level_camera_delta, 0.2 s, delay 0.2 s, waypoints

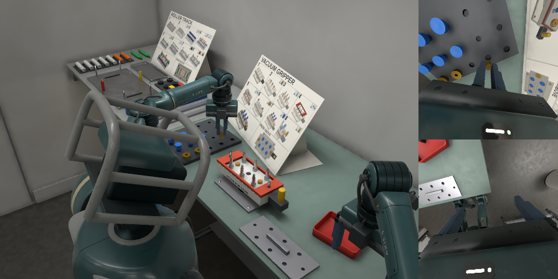R 296 621 513, 0 100 0, 57 0 -82, 110. L 42 750 1215, 0 100 1, 100 0 -7, 13. Base. Camera 821, 0 54 84, 100 1 0

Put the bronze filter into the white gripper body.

R499500500 L520430450500527501495 B500500500
